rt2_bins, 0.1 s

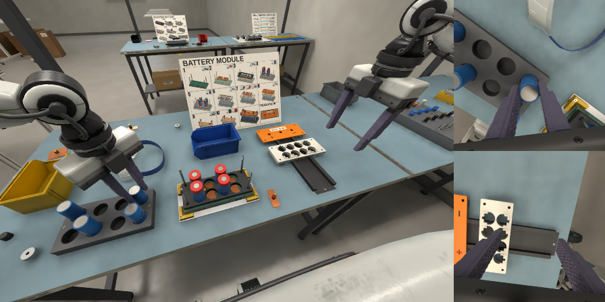R 379 -443 150, 0 0 -100, -100 0 0, 92. L 411 150 68, 0 0 -100, 70 -71 0, 31. Base. Camera 148 -23 426, 68 -20 -71, -28 -96 0

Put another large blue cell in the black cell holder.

0 128 128 128 128 128 128 72 129 127 137 128 128 128 213 128 128 128
